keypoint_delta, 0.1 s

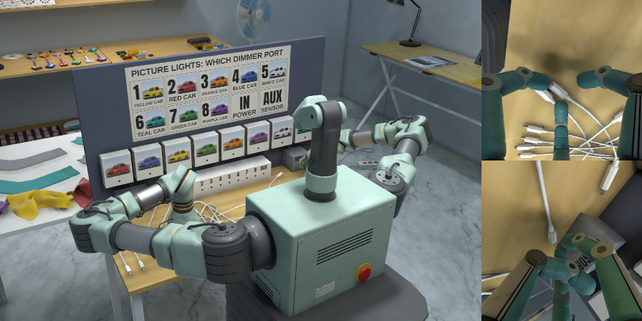R 256 889 1614, -31 75 58, -35 -66 66, 17, tips 0 27 98, 7 4 147, -13 6 148. L -161 905 1138, 0 100 0, -98 0 19, 35, tips 0 27 133, 20 -11 132, -22 -14 133. Base. Camera 924, 0 47 88, 100 0 0

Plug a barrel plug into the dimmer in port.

R500500500502503497499497503t500501501i500500500m500501500 L500486500492500502510500499t500503499i506496500m496498500
